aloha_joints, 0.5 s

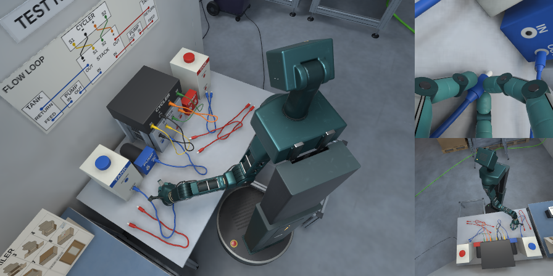R joints -86 10 91 -12 -59 115, 244 464 840, 76 24 -60, 54 -74 40, 13, tips 0 -18 152, 7 4 148, -16 9 152. Torso joints 685. Base. Camera -275 332 2055, 49 -13 -86, -36 -93 -6
[-1.497, 0.179, 1.595, -0.217, -1.033, 1.999, 0.09, 0.000, -0.018, 0.152, 0.007, 0.004, 0.148, -0.016, 0.009, 0.152, 0.685, 0.000, 0.000, 0.000]

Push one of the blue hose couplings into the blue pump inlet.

[-1.497, 0.192, 1.708, -0.203, -1.156, 1.970, 0.15, 0.000, -0.020, 0.152, 0.017, 0.009, 0.151, -0.018, 0.011, 0.153, 0.685, 0.000, 0.000, 0.000]
